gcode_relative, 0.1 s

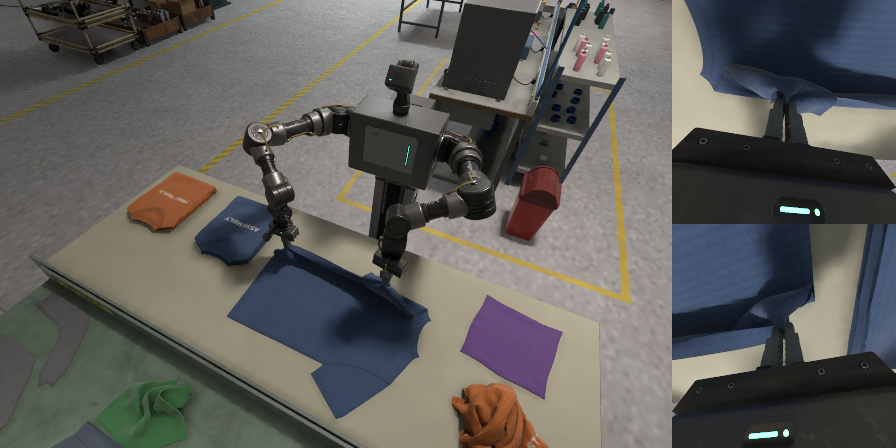R 524 -266 898, -9 0 -100, -1 -100 0, 6. L 550 177 969, 0 0 -100, -17 -99 0, 5. Base. Camera 1304 328 2016, -63 -30 -72, -44 90 2

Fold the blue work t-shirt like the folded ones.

T1 G91 G1 X5.2 Y-0.7 Z-2.3 A0.0 B1.5 C0.0 S7.2
T2 G91 G1 X12.5 Y0.0 Z-6.2 A0.0 B-0.1 C-2.1 S7.1
